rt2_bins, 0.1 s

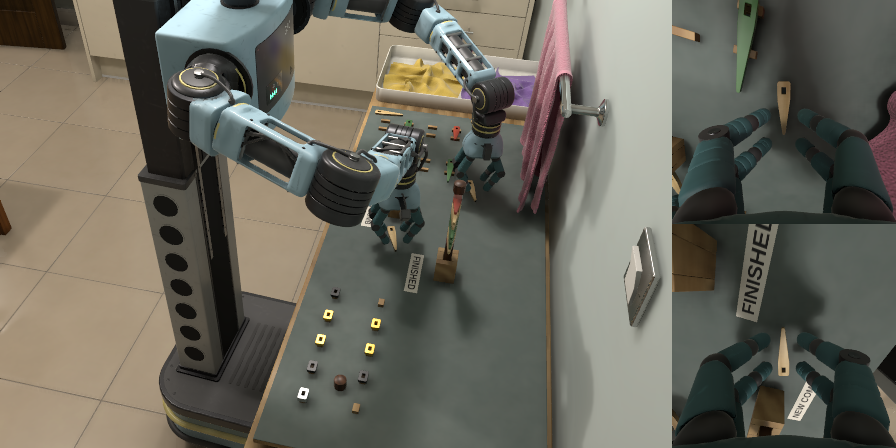R 374 -32 47, 0 0 -100, -94 -35 0, 27, tips 19 -22 131, 19 21 131, -19 21 131, -19 -21 131. L 514 184 54, 0 0 -100, 95 31 0, 27, tips 19 22 131, 19 -21 131, -19 -21 131, -19 21 131. Base. Camera 527 -1064 976, -20 73 -66, 96 27 2

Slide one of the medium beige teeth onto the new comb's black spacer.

0 128 128 125 128 128 128 193 128 128 128 128 128 128 128 128 128 128 128 128 128 128 128 128 128 128 194 128 128 128 128 128 128 128 128 128 128 128 128 128 128 128
